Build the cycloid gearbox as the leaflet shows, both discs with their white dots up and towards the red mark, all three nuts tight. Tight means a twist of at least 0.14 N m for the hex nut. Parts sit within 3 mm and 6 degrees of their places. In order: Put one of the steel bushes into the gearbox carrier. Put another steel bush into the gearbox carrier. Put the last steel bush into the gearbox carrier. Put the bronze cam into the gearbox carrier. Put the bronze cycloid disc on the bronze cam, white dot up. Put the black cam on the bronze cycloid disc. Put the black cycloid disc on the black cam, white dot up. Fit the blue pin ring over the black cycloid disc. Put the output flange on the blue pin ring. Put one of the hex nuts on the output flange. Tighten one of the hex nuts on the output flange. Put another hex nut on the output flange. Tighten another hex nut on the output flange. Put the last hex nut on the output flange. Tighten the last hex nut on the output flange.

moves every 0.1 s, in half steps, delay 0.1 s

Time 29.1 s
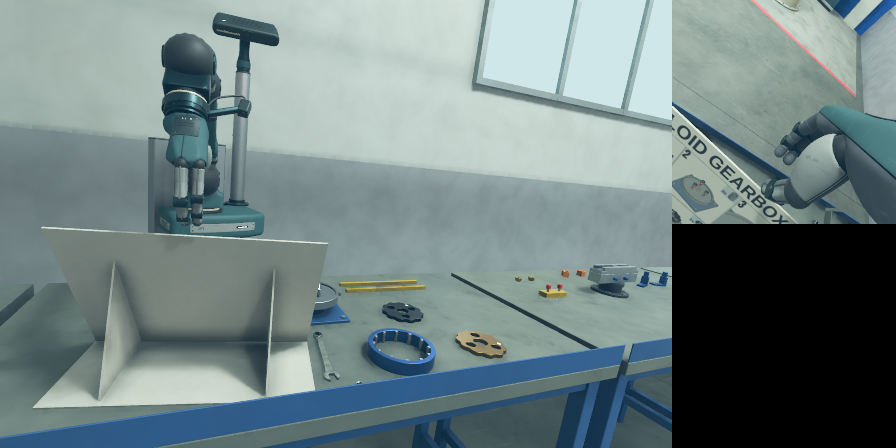C510 R449522379499598518526518405030t515524624i521569625m504569625e409462480

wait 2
Rt500497501i500506502m500496498
Rt500486502i498517502m500484486
Rt500476501i496525500m501478470
Rt501472499i495528497m502481460
Rt501477497i497520497m501493470
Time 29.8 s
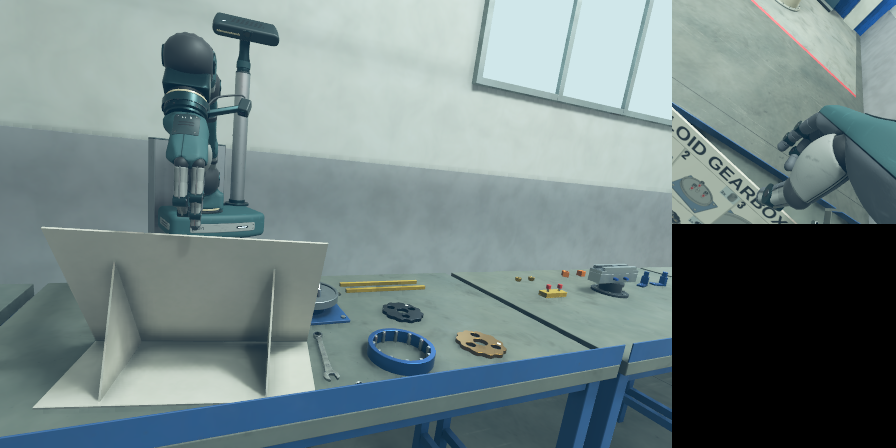C510 R449522379499598518526517405043t515511626i519586627m505552609e409462480

Rt500487497m501499483
Rm500499492
hold
hold
R479500492499506498500t500515501i499488501m500500499
